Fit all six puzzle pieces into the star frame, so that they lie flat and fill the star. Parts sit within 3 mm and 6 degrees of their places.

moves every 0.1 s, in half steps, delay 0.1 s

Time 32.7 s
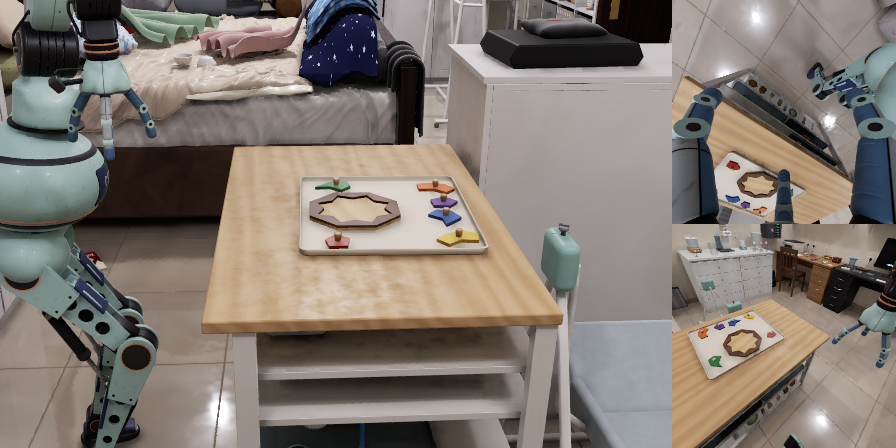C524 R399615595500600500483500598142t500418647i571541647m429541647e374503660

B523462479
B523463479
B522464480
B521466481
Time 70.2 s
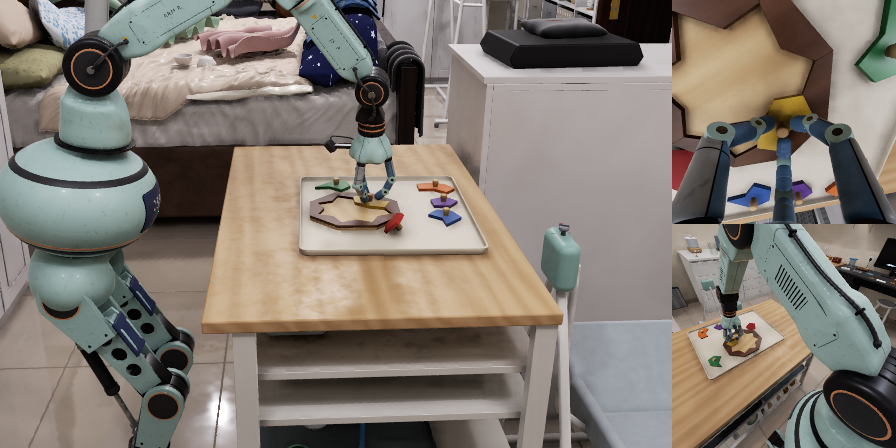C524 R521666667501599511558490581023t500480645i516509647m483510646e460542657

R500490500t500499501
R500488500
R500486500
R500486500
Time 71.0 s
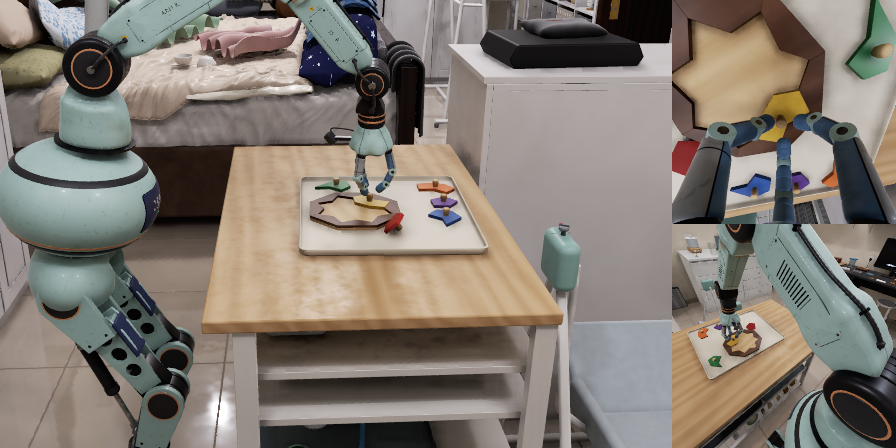C524 R522661667501599511558490581026t500479647i518510647m482510647e458538657

hold
hold
R500494500t500497500i502502500m498501500
R500488500m498501500
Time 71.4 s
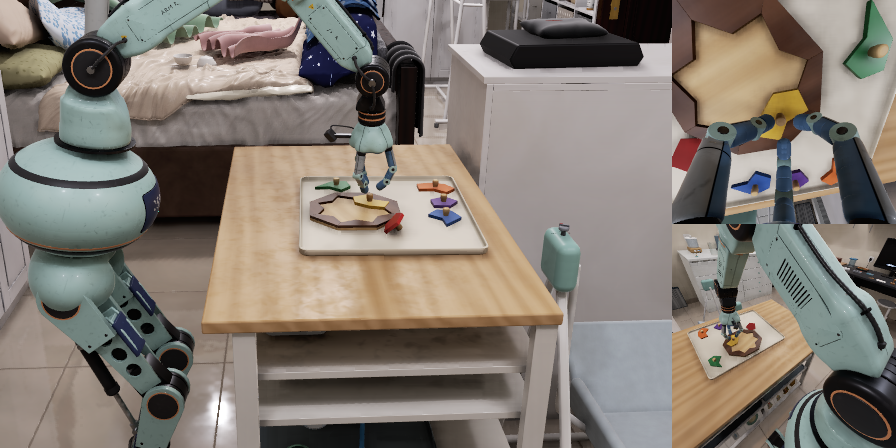C524 R522660667501599511558490581027t500479647i519511647m481511647e458538657

R503486497500504502500
R504486493499508502500
R506486484497512503500i501500500
R509488479497516505500
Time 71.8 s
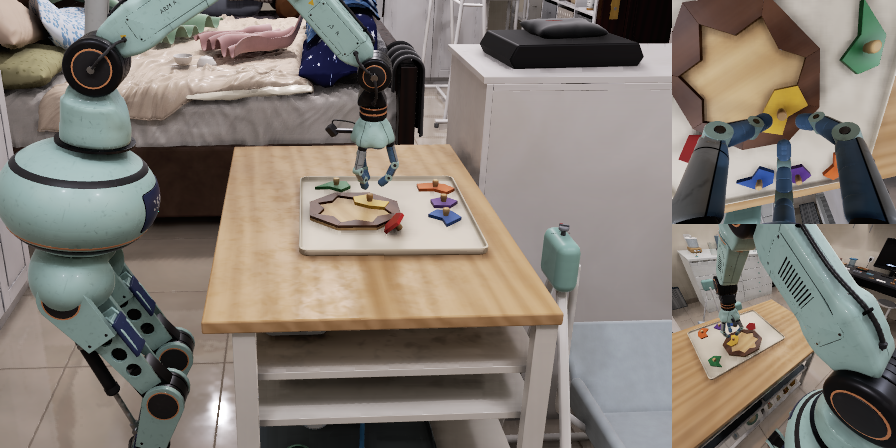C524 R522657666500599510562492578031t500476647i520512647m480512647e457537657

R513490472496520507500
R516492467494524510500
R516492467494530510500
R516494467494532510500
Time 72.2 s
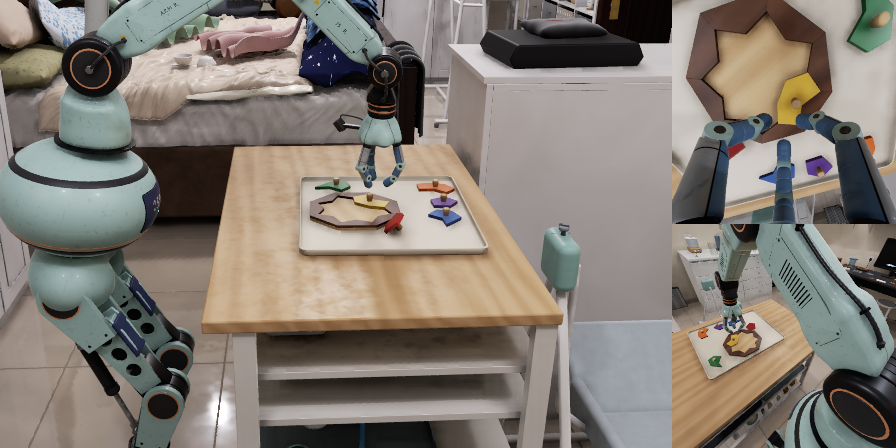C524 R525655659495600507575499566032t500476647i521512647m480512647e459540654

R516496467494532510500
R515498469492532510500
R515498469492532510500
R513500472494530510500
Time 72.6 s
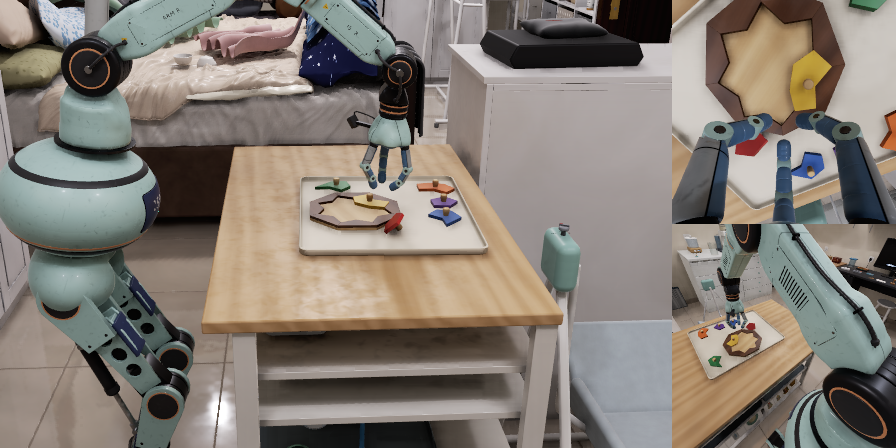C524 R528654652489599504589508545032t500476647i521512647m480512647e462545652

R512500472494528510500
R512500472494526510500
R512500474494524508500
R513500476496524507500
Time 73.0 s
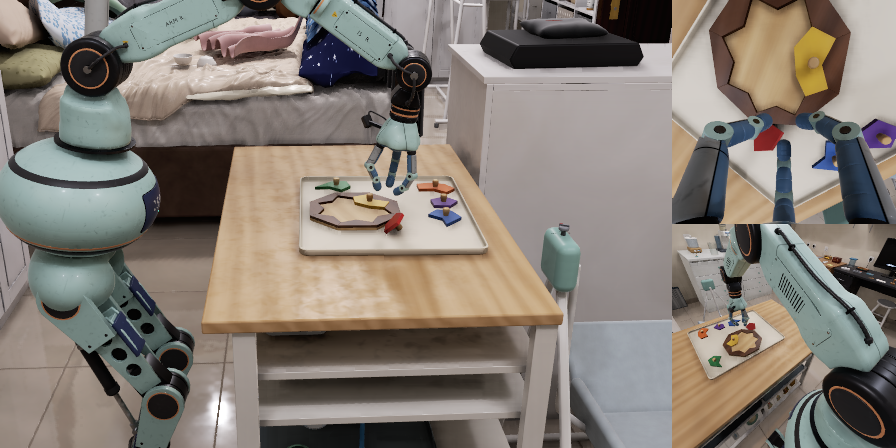C524 R531654646483598503595516526032t500476647i521512647m480512647e465551649

R511502477496524507500
R511502479496522507500
R511502479495520505500
R511502479495520505500
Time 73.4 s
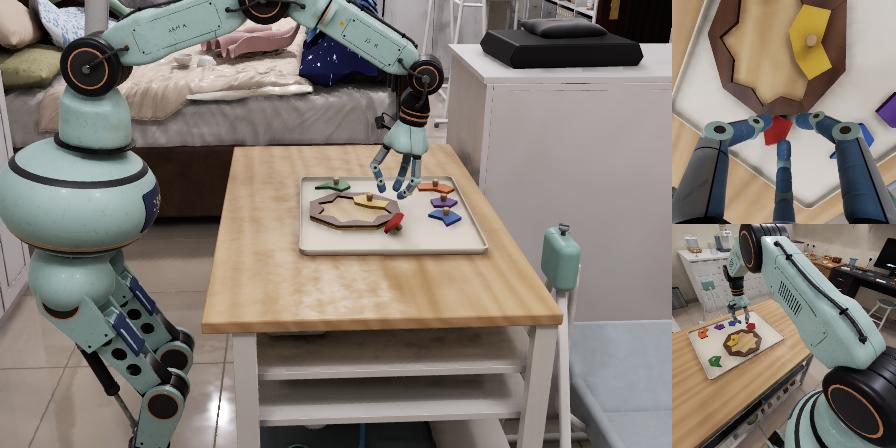C524 R533654641478597503597522509032t500476647i521512647m480512647e468558647

R511504479497518505500
R511504479497516505500
R510504481497516505500
R508504482497514505500
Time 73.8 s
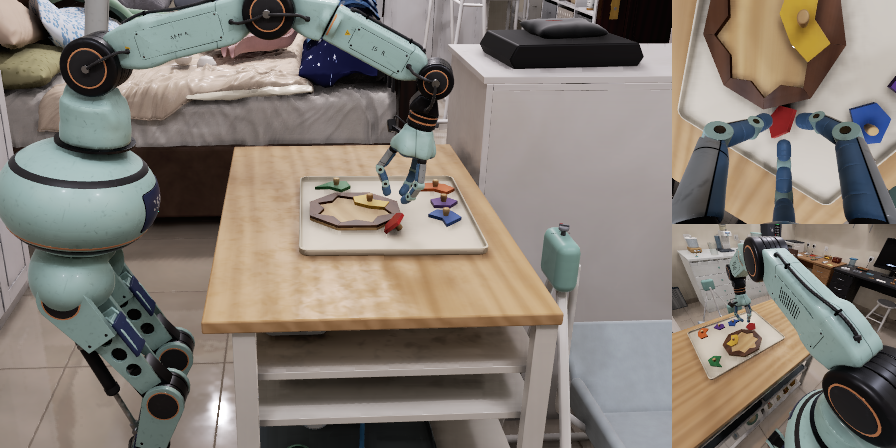C524 R535655637475597504597526496032t500476647i521512647m480512647e470565644

R508506482497512505500
R508506482497510505500
R506510484499510502500
R505514488499510502500
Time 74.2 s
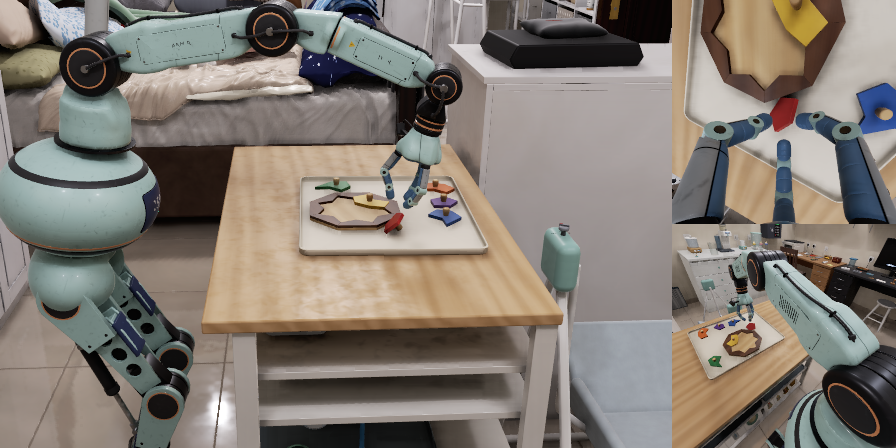C524 R537656633472596505595528487032t500476647i521512647m480512647e472572642

R504516493
R501520498
R500516500
R500514500
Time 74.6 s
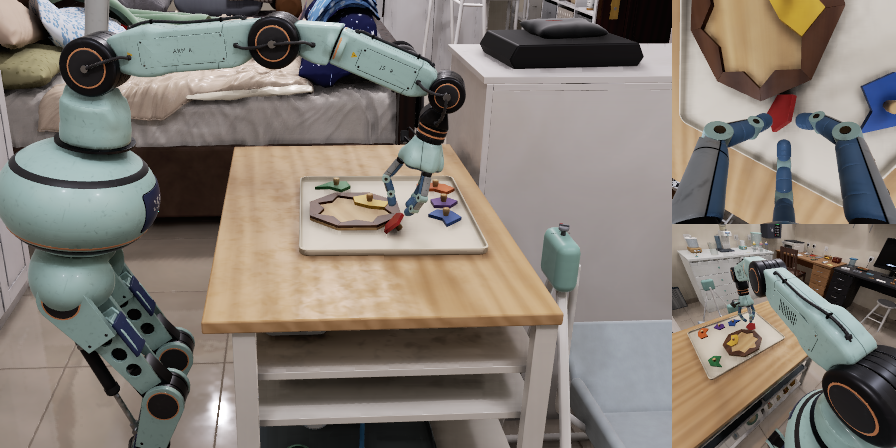C524 R537660632471596505594529485032t500476647i521512647m480512647e472577641

hold
hold
hold
R500500500
hold
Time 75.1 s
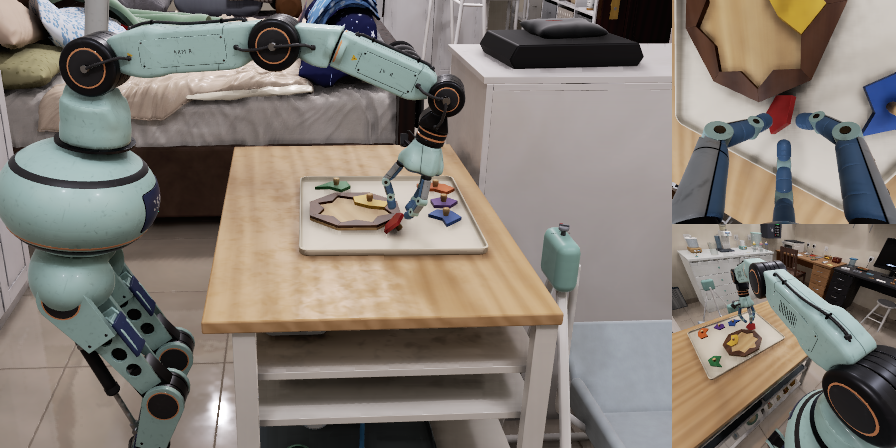C524 R537661632471596505594529485032t500476647i521512647m480512647e472577641

hold
R500504500
R500508500
R500508500
R500508500
R500508500
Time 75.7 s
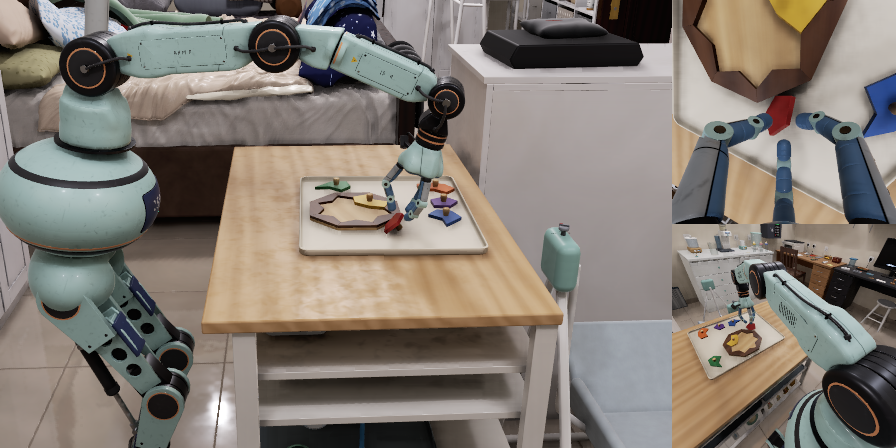C524 R537662632471596505594529485032t500476647i521512647m480512647e473579641

R500510500
R500510500
R500508500
R500506500
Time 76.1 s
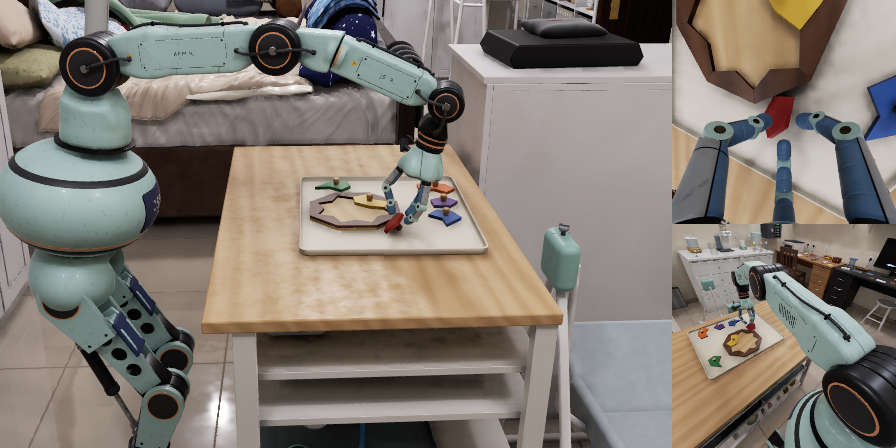C524 R537664632471596505594529485032t500476647i521512647m480512647e473580641

R500508500
R498508500
R496508501
R496506501
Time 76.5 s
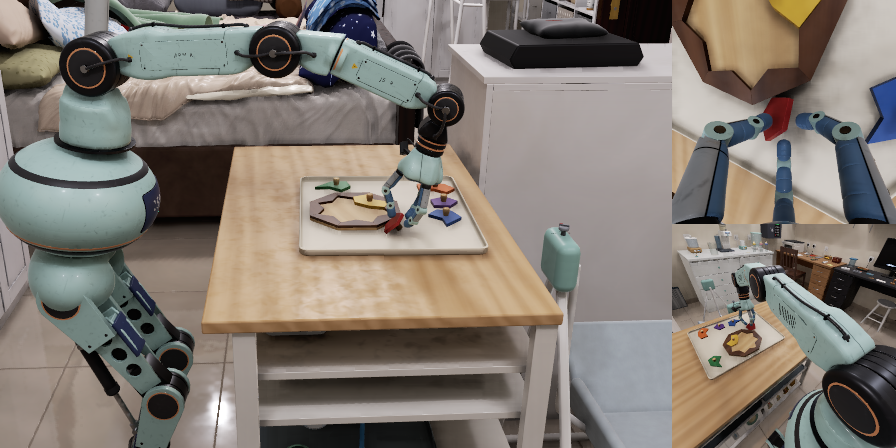C524 R537666632471596505594529485032t500476647i521512647m480512647e473580641

R496506501
R494506501
R494506500
R494506500
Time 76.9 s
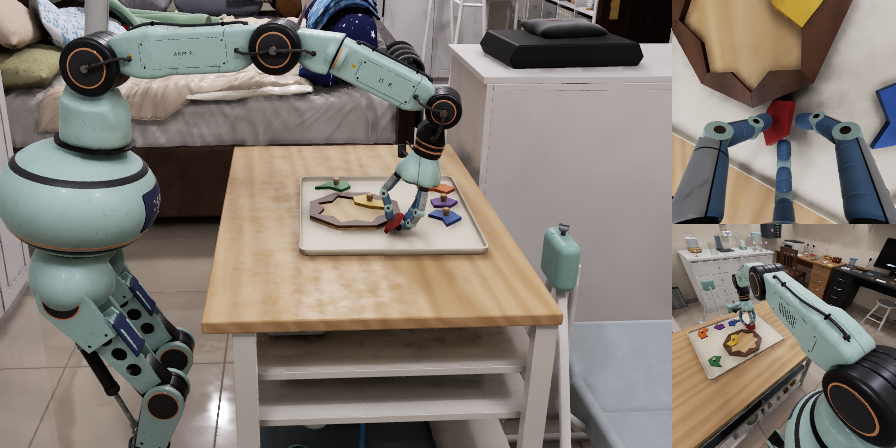C524 R536667632471596505594529485032t500476647i521512647m480512647e473579641

R494506501
hold
hold
R500500500
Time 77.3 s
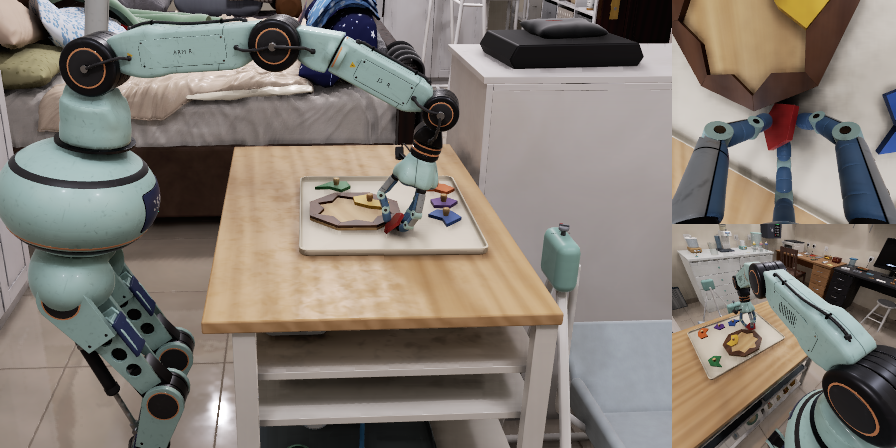C524 R535668632471596505594529485032t500476647i521512647m480512647e472578641

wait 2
R500498500
R498496499
R496494499
R496494501
R494496501
